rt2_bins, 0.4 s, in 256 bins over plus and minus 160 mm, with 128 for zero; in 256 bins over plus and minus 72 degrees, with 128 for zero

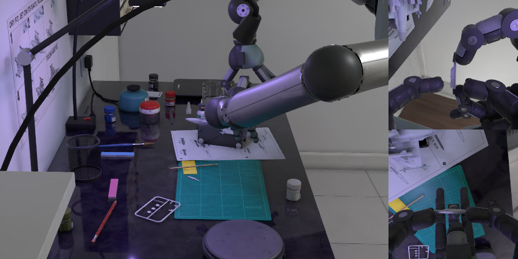R 467 -53 918, -10 17 -98, -95 28 14, 29, tips 0 -27 129, 23 92 137, 0 20 130, -23 92 138. L 467 -47 919, -35 -91 -22, 2 -24 97, 19, tips 0 19 128, 23 -103 129, 0 -17 131, -23 -102 129. Base. Camera 609 1398 1476, 0 -91 -41, -100 -1 1

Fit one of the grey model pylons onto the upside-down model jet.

0 128 128 128 128 128 128 226 128 128 128 128 128 128 128 128 128 128 128 128 137 148 132 128 128 128 215 128 128 128 128 128 128 128 128 128 128 128 128 128 128 128
